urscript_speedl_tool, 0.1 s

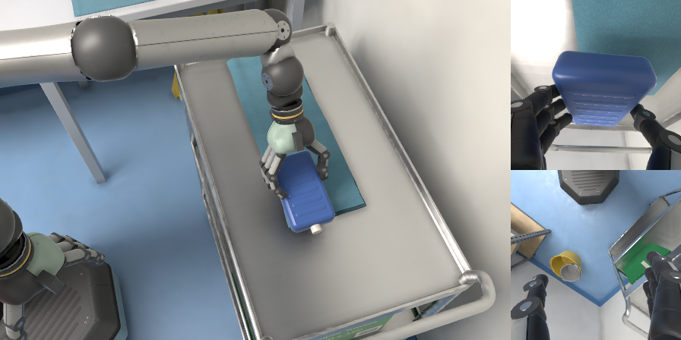R -295 698 212, 0 100 0, 46 0 89, 126, tips 0 -75 145, 23 74 147, 0 74 147, -23 74 147. L 81 877 499, 16 89 -43, 95 -2 30, 84, tips 0 55 145, 23 -47 147, 0 -47 147, -23 -39 146. Camera 1812, 0 86 51, 100 1 0

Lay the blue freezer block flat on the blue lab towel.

speedl(in_tool([0.000, 0.000, 0.000, 0.00, 0.00, 0.00]), a=5) # right
rq_move(0) # right
set_thumb([0.000, 0.000, 0.000]) # right
set_index([0.000, 0.000, 0.000]) # right
set_middle([0.000, 0.000, 0.000]) # right
set_ring([0.000, 0.000, 0.000]) # right
speedl(in_tool([0.191, 0.066, -0.102, 0.00, 0.00, 0.00]), a=5) # left
rq_move(115) # left
set_thumb([0.000, 0.000, 0.000]) # left
set_index([0.000, 0.000, 0.000]) # left
set_middle([0.000, 0.000, 0.000]) # left
set_ring([0.000, 0.000, 0.000]) # left
